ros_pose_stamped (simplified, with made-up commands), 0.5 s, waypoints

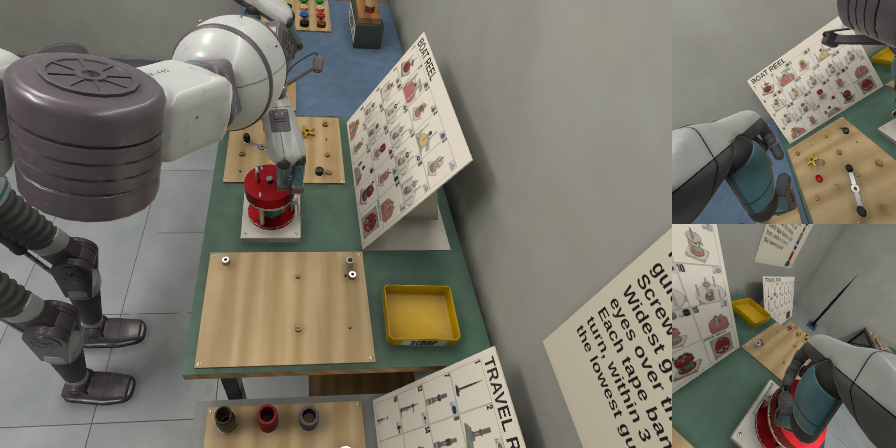R 642 -7 107, 1 1 -100, 17 -99 -1, 0, tips 24 43 133, 28 73 135, 9 54 85. L 606 305 188, 0 0 -100, -100 0 0, 13, tips 24 -35 134, 26 -81 135, 9 -54 93. Base. Camera 643 -603 728, 11 62 -78, 99 -7 8
right_pose: {position: {x: 0.6421, y: -0.0072, z: 0.1070}, orientation: {x: -0.997, y: -0.083, z: -0.003, w: 0.005}}
right_gripper: {position: 0.0000}
right_thumb: {thumb_x: 0.0245, thumb_y: 0.0430, thumb_z: 0.1325}
right_index: {index_x: 0.0281, index_y: 0.0730, index_z: 0.1349}
right_middle: {middle_x: 0.0087, middle_y: 0.0536, middle_z: 0.0848}
left_pose: {position: {x: 0.6060, y: 0.3049, z: 0.1880}, orientation: {x: 0.706, y: -0.708, z: 0.001, w: 0.003}}
left_gripper: {position: 0.0129}
left_thumb: {thumb_x: 0.0238, thumb_y: -0.0346, thumb_z: 0.1335}
left_index: {index_x: 0.0260, index_y: -0.0815, index_z: 0.1354}
left_middle: {middle_x: 0.0088, middle_y: -0.0543, middle_z: 0.0926}
base: {forward: 0.0000, left: 0.0000, turn_left: 0.000}

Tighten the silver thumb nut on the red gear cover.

right_pose: {position: {x: 0.6426, y: -0.0071, z: 0.1061}, orientation: {x: -1.000, y: -0.029, z: -0.002, w: 0.002}}
right_gripper: {position: 0.0057}
right_thumb: {thumb_x: 0.0248, thumb_y: 0.0395, thumb_z: 0.1322}
right_index: {index_x: 0.0260, index_y: 0.0768, index_z: 0.1343}
right_middle: {middle_x: 0.0087, middle_y: 0.0536, middle_z: 0.0878}
left_pose: {position: {x: 0.6062, y: 0.3038, z: 0.1883}, orientation: {x: 0.702, y: -0.712, z: 0.002, w: 0.003}}
left_gripper: {position: 0.0133}
left_thumb: {thumb_x: 0.0236, thumb_y: -0.0339, thumb_z: 0.1334}
left_index: {index_x: 0.0255, index_y: -0.0820, index_z: 0.1352}
left_middle: {middle_x: 0.0088, middle_y: -0.0543, middle_z: 0.0918}
base: {forward: -0.0005, left: -0.0001, turn_left: 0.000}
